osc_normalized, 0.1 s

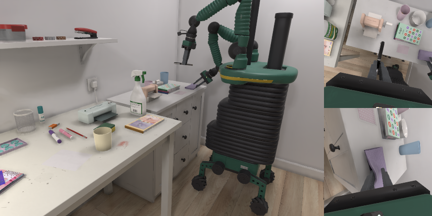R 461 -143 779, 75 3 -66, 66 3 75, 24. L 377 279 1029, 20 1 -98, 0 -100 -1, 10. Base. Camera -278 1629 1241, 49 -80 -34, -85 -53 2

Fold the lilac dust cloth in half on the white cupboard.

[-0.037, -0.006, 0.043, 0.008, 0.012, -0.021, 0.56, 0.000, 0.000, 0.000, 0.000, 0.000, 0.000, 0.99, 0.000, 0.000, 0.000]
